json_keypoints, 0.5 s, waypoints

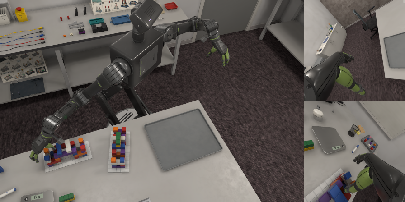R -52 -695 157, -1 0 -100, -16 -99 0, 87, tips 15 -5 124, 24 98 126, 6 98 125, -10 41 66, -21 40 59. L 366 344 367, 0 0 -100, -100 0 0, 96, tips 15 12 123, 21 -106 124, 4 -106 125, -13 -107 122, -28 -104 102. Base. Camera 700 -839 1469, -33 49 -81, 79 61 6
{"right": {"points": [-51.2, -694.2, 277.3, -43.3, -641.6, 157.1, -60.8, -747.6, 157.6], "thumb": [15.0, -4.5, 124.5], "index": [23.9, 98.0, 125.6], "middle": [6.2, 97.9, 125.2], "ring": [-9.6, 40.5, 66.2], "little": [-21.4, 39.6, 59.1]}, "left": {"points": [366.3, 343.9, 487.1, 308.2, 343.7, 367.1, 424.2, 343.7, 367.1], "thumb": [15.0, 12.0, 123.1], "index": [21.1, -105.6, 124.2], "middle": [4.0, -106.2, 125.3], "ring": [-12.6, -106.9, 121.5], "little": [-28.2, -104.4, 102.2]}, "base": [0.0, 0.0, 0.000]}

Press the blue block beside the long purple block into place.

{"right": {"points": [-48.4, -665.4, 285.7, -68.5, -615.5, 165.8, -27.0, -714.1, 165.6], "thumb": [15.1, -4.5, 124.5], "index": [23.8, 97.2, 125.4], "middle": [6.1, 98.3, 125.0], "ring": [-9.6, 40.6, 66.3], "little": [-21.2, 39.5, 59.1]}}
